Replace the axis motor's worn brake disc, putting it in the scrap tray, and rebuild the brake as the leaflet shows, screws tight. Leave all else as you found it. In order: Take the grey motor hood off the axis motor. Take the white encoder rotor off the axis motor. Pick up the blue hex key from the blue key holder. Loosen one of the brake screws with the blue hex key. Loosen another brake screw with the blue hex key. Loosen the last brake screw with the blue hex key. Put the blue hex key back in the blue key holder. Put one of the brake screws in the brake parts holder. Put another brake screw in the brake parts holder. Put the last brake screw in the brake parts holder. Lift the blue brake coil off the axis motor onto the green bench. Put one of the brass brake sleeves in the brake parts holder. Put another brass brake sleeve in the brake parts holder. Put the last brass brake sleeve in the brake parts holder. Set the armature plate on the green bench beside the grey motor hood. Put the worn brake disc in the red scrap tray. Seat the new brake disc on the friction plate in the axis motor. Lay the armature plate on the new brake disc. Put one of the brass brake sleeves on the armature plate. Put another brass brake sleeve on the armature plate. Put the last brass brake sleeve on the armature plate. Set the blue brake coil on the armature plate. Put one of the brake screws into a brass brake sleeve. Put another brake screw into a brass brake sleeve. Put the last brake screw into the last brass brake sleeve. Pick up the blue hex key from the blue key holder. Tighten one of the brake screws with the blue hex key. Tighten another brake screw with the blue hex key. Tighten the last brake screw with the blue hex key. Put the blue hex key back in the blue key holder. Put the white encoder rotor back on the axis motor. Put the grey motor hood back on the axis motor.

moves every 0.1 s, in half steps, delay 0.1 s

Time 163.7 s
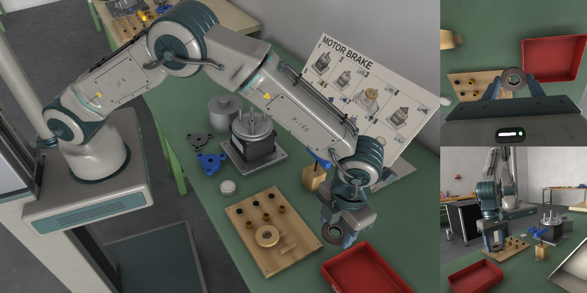C545 R551667336500600500546501411057e481565364

R534534420
R525532441
R515532468
R506524489
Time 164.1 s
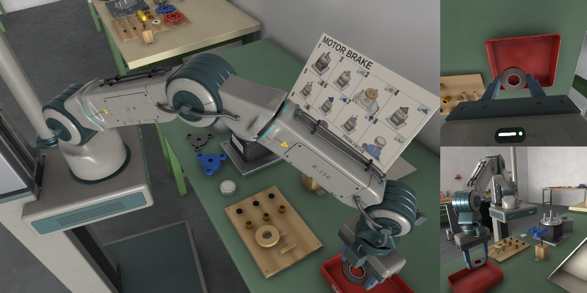C545 R558674319500600500546500411057e486582354

R501512496
hold
hold
hold
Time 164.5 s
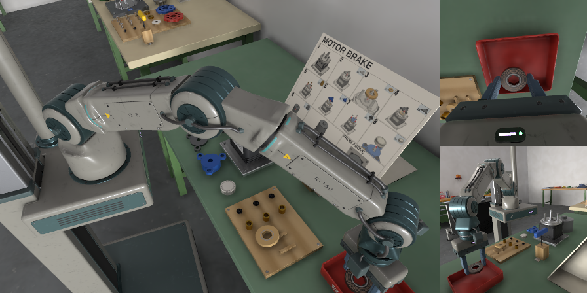C545 R559678317500600500546500411057e487585353

R500518502
R500536502
R500540500
R500532500
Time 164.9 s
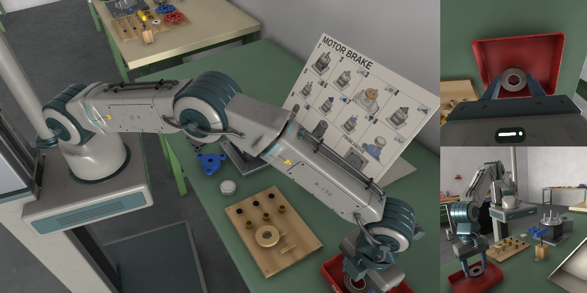C545 R559683318500600500546500411057e487588353

R500524500
R500518500
hold
R498508502
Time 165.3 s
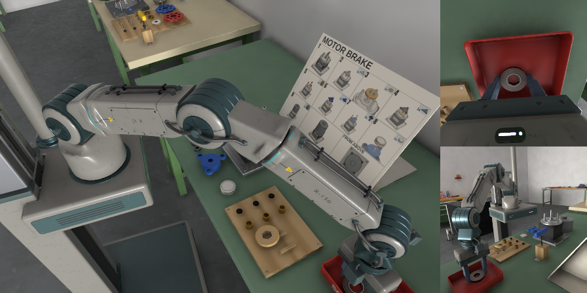C545 R559687318500600500546500411057e488591352

hold
hold
R500500500
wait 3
R500500500500500500513
hold
hold
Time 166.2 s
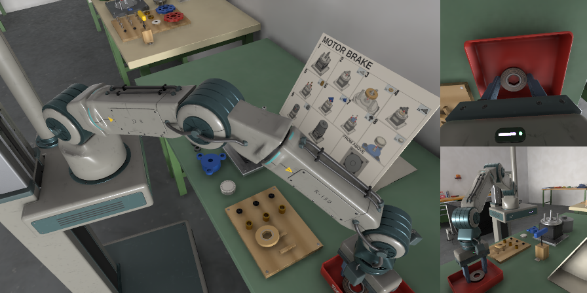C545 R559687317500600500546500411070e488591352

R500478500
R498448502
R486434510498510498500
R468442524497526495500
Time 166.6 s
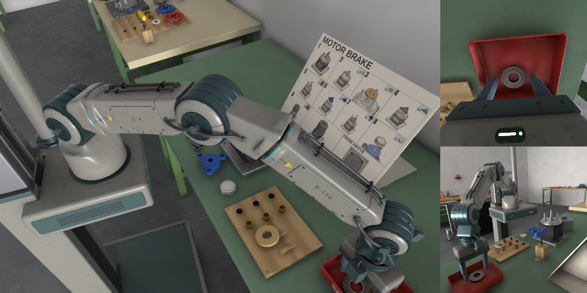C545 R559682318500600500546500411070e487587353

R446462538497536493500
R423484553497538491497
R410496559495538491500
R410498563497536493500
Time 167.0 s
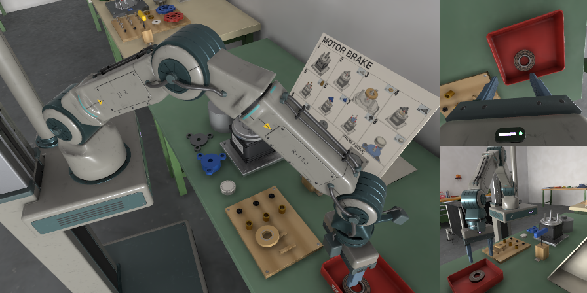C545 R548674325506600497524496403068e480567360

R410498561499536494500
R410500561499536492500
R415500556499536492500
R426500550499536492500
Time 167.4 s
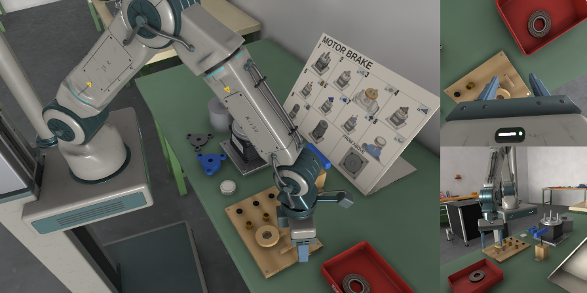C545 R529673338511599493496493400067e471551371

R444510538500538490500
R459520528500536490500
R475524517501524494500
R489522508500510498500
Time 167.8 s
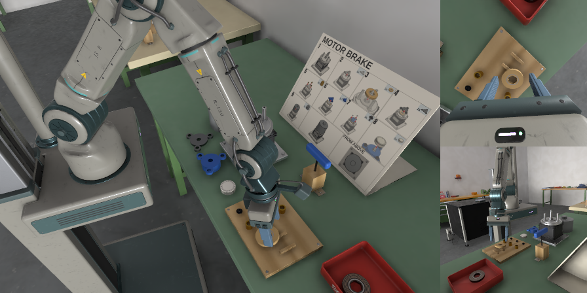C545 R516676347517598489468494405067e466545378

R496516501
hold
hold
R502514500500502500500
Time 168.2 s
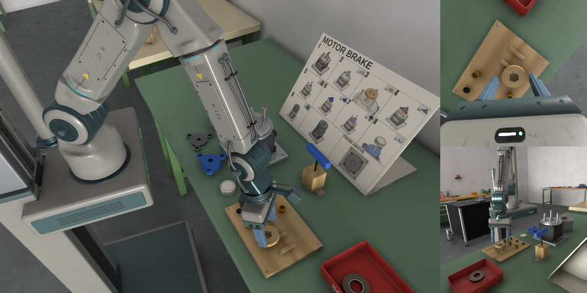C545 R514679348517598488464495407067e468546378

R504526499
R504526499
R502518498
R500510500
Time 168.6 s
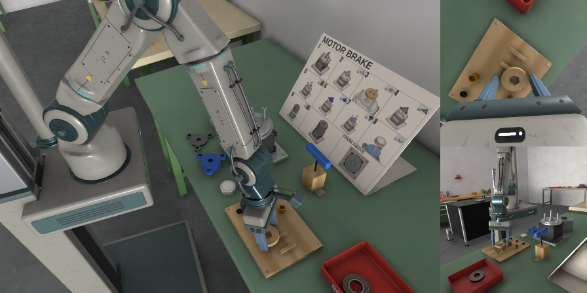C545 R515683348517598488463495407067e470549376

hold
hold
R500500500500500500460
R500500500500500500460
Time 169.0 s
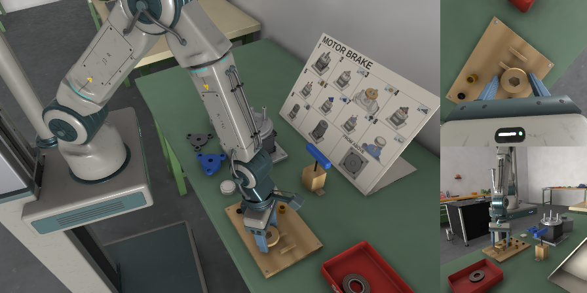C545 R515684348517598488463495407067e471549376

R500500500500500500460
R500498500500500500490
R500500500500500500490
R500500500500500500490
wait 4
R500482500
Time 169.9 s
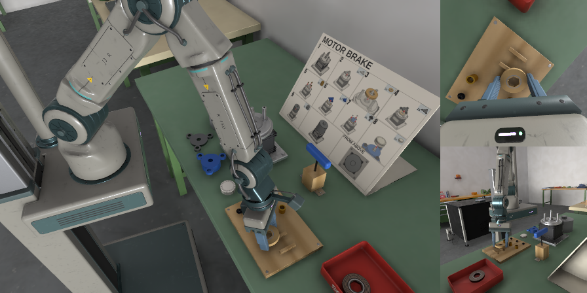C545 R515684348517598488463495407057e471550376

R499466504500498500500
R498450524499490504500
R497444544499480508500
R498442566499476508500
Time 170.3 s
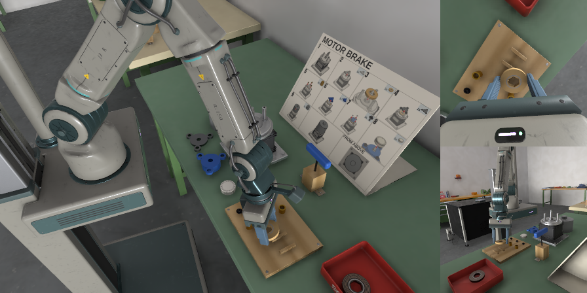C545 R515678350516598488466494406057e468545379

R496444580501476508500
R495446586501476508500
R495446588501476508500
R495446588501476508500
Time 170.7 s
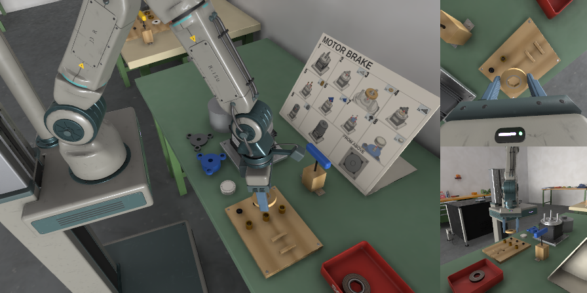C545 R514666366513599491484493402057e459537391

R497446589501474506500
R497446587503474507500
R495446586503476507500
R495446588503476507500
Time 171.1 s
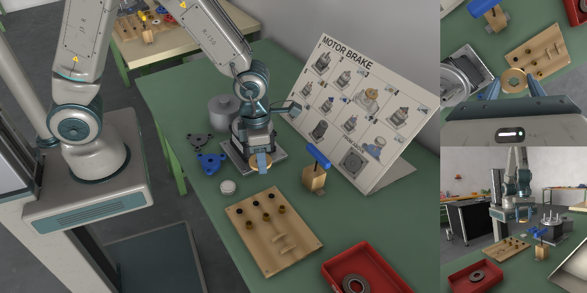C545 R512654385509599493503493400057e448532399

R497448589501474506500
R497454590503474507500
R494464594503476507500
R494470596503476507500
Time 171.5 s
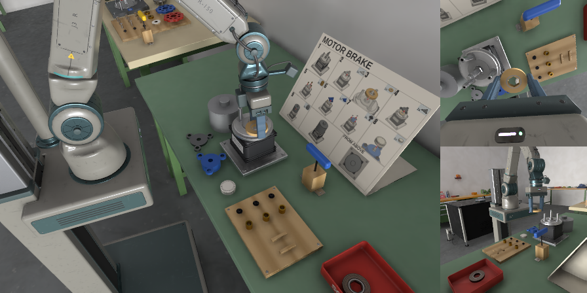C545 R511643405506600496523495403057e441529402

R494480592503476507500
R495508572505474507500
R497538550505476505500
R500556524504486503500
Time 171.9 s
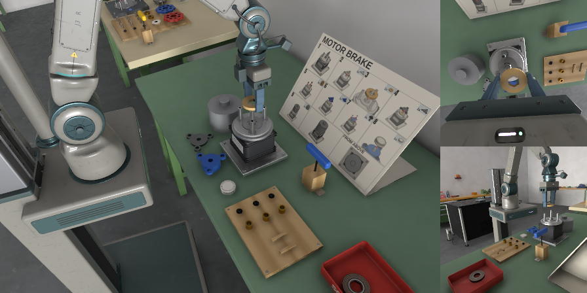C545 R509639423501600499541498409057e441529406

R499560508
R498552500
R498542498
R500530500
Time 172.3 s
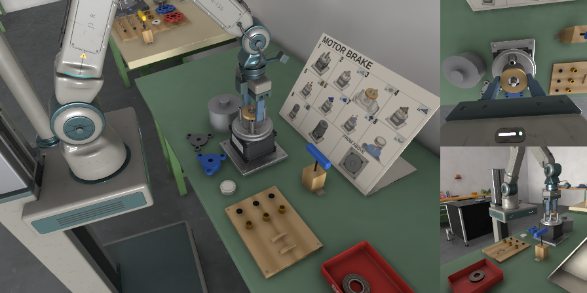C545 R509651427500600500546500411057e448533409

R500520500
hold
hold
R500500500
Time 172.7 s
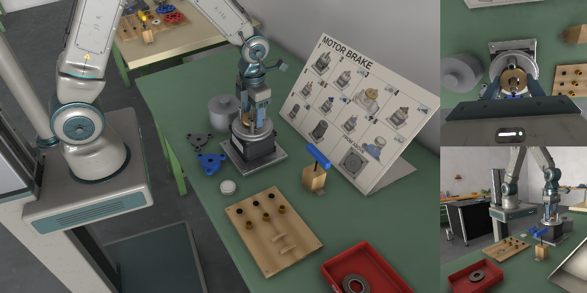C545 R509656427500600500546500411057e451535410

hold
hold
R500500500498500498500
R500502500499500496500
R500506500
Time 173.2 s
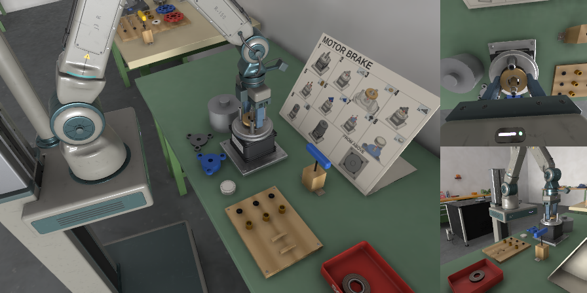C545 R510656427501600500546499411057e451535411

R500510498
R500512500
R498512500
R498508500
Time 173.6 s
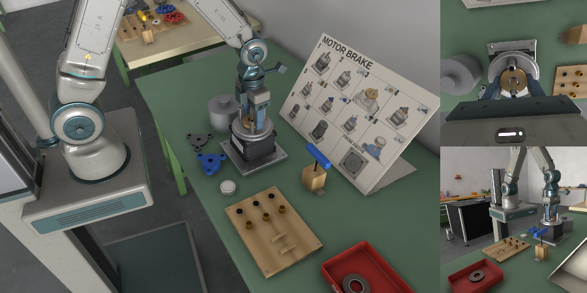C545 R510658427502600500546499411057e452535411

hold
hold
R500500500
hold
hold
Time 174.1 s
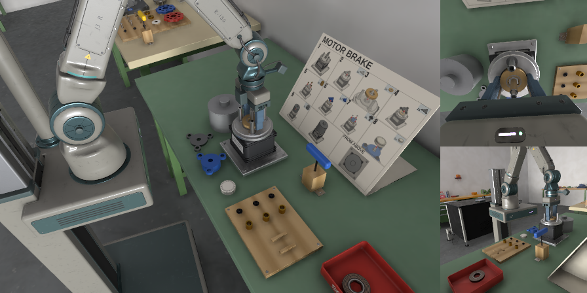C545 R510658427502600500546499411057e452536411

hold
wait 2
R500500500500500500510
hold
hold
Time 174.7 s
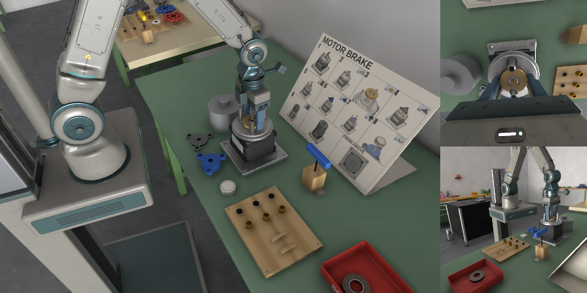C545 R510658427502600500546499411067e452536411

hold
R500494500
R500478500
R500456500
R500430500
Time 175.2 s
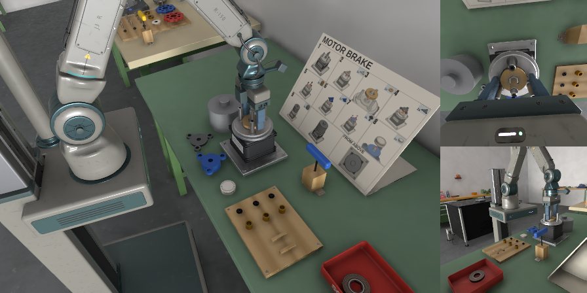C545 R510656427502600500546499411067e450535411

R494418501
R474430508
R451454519500500502505
R423488529
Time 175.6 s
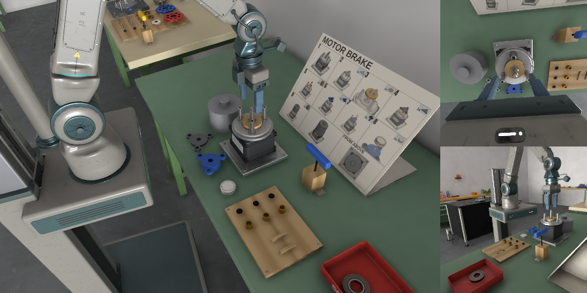C545 R507641428502600500546499411067e440529407

R406516536
R399532537
R408546535
R425570527
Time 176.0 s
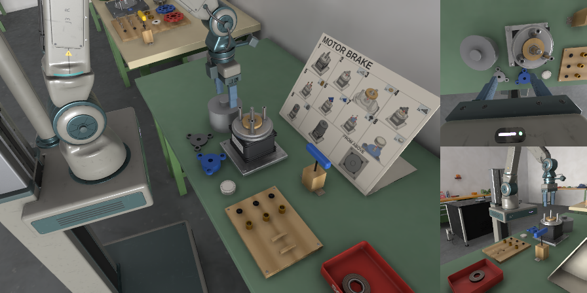C545 R488643435502600500546499411072e430525406

R440590521
R449598517
R453596515
R459588514
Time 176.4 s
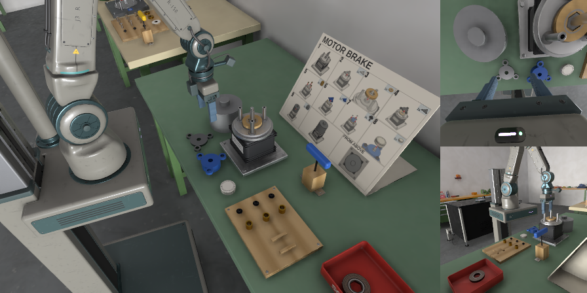C545 R474661440501600500546499411072e435528414

R468578511502500502500
R477564507
R485550504
R490536502
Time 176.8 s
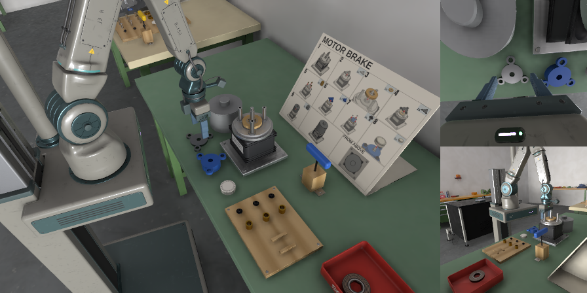C545 R467678442500600500546500411072e445537425

R496522501
R500510500
R500502500
hold
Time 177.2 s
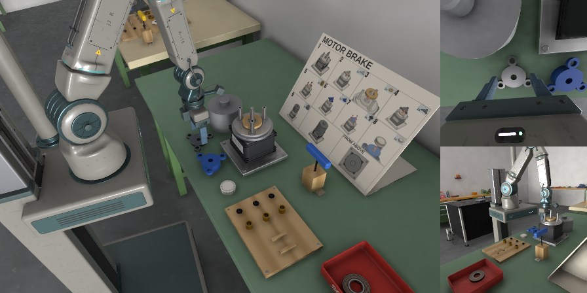C545 R466684443500600500546500411072e449540429

hold
R500512500500502500500
R500524500
R500524500
R500516500
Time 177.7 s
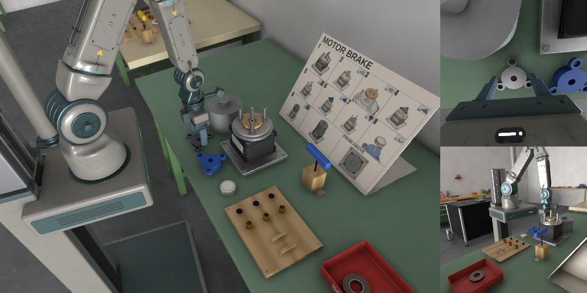C545 R466686443500600500545500411072e451542430

R500508500
hold
hold
R500500500500500500460
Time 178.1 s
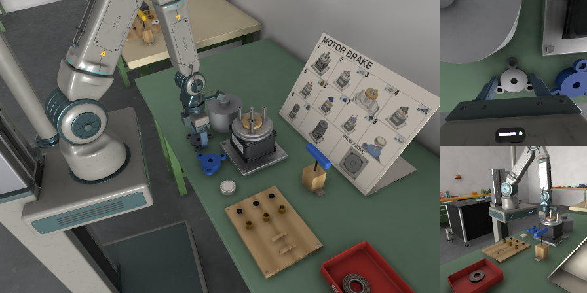C545 R466689443500600500545500411072e453544432

R500500500500500500460
R500500500500500500460
R500500500500500500490
R500500500500500500490
R500500500500500500490
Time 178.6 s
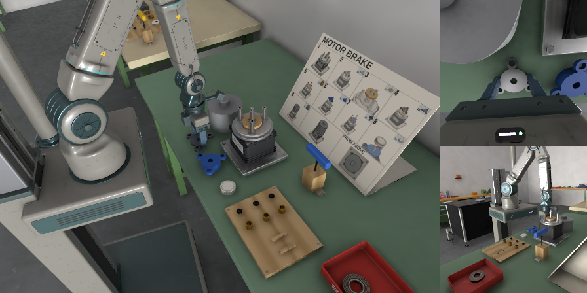C545 R466689443500600500545500411059e453544432

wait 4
R500494500
R500486500
R500464498
R500438498
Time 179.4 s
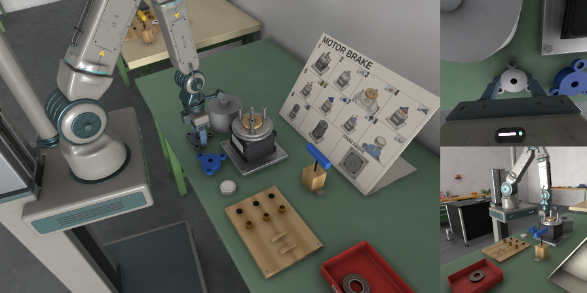C545 R466687443500600500545500411059e452543431

R502412498
R508398499
R527398492
R547406483
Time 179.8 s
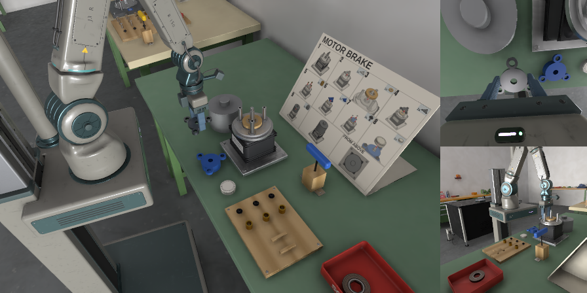C545 R467667442500600500546500411059e438532420

R560410479
R562412479
R568422476
R579436471
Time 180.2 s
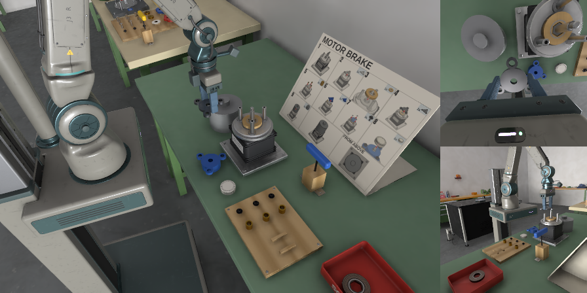C545 R480648438500600500545500411059e429526408

R590454469
R596468466
R590482467
R579496469
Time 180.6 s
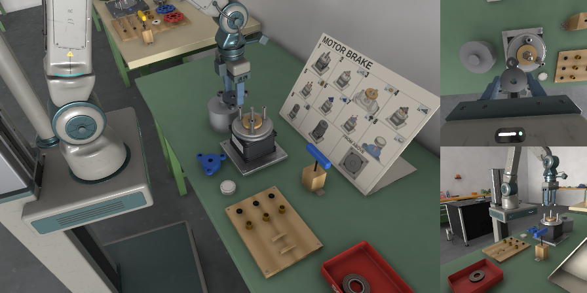C545 R499638431500600500545500411059e433526406

R556516478
R532534489
R513534496
R502524498
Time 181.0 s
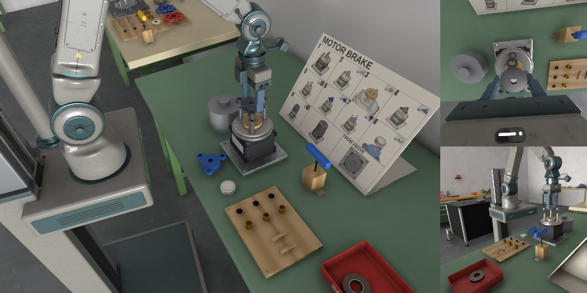C545 R510643427500600500545500411059e443530407

R500512500
hold
hold
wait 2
R498500500
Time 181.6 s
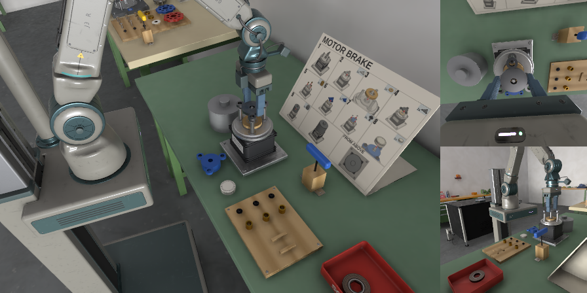C545 R510645427500600500545500411059e445531408

R498504500
R500508500
R500510500
R498510500
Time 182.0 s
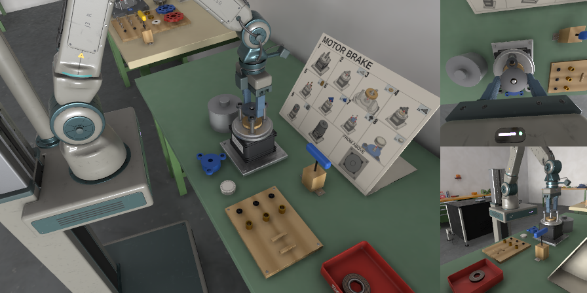C545 R510647427500600500545500411059e446532408

R498510500
R500510500
R500510500
R500510500
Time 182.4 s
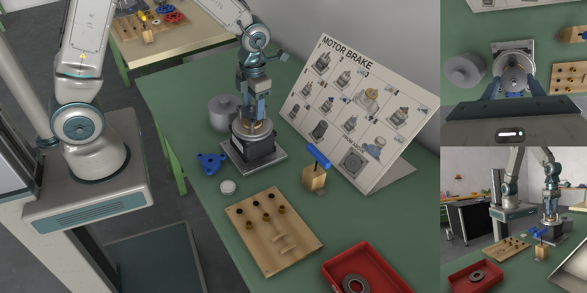C545 R510649427500600500545500411059e447532409

R498510498
R498510498
R500508500
R500510500
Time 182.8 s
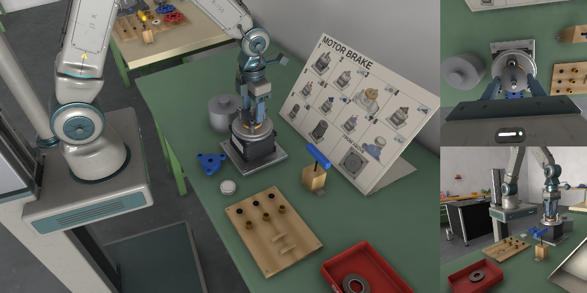C545 R510652427500600500545500411059e448533409

R500510500
R500510500
R500510500
R500510500
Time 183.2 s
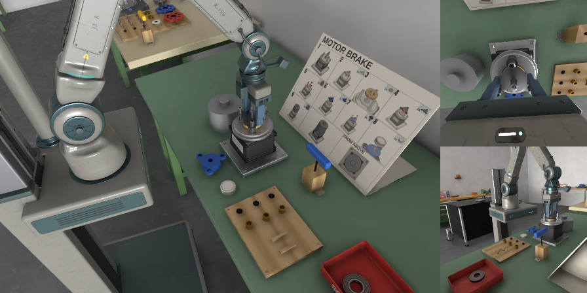C545 R510654427500600500545500411059e450534410

R500508498
hold
hold
hold
R498502500500500500513
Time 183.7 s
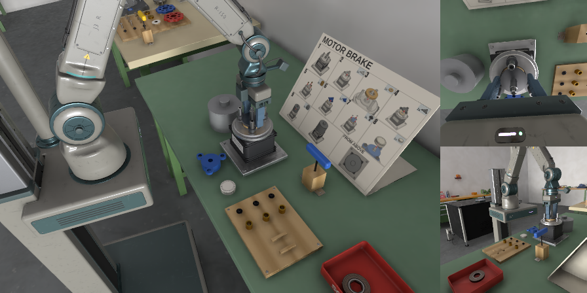C545 R510656427500600500545500411059e451535410

hold
hold
hold
R500496500
R502482500
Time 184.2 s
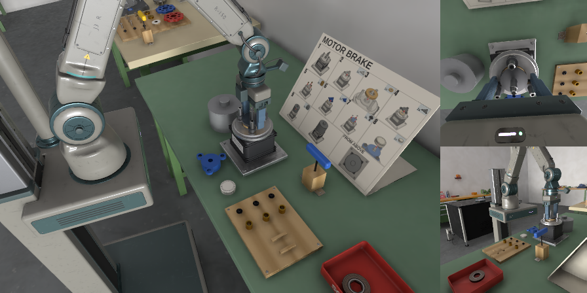C545 R509656427500600500545500411072e451535410

R502464500
R500442500
R501430496
R505436479
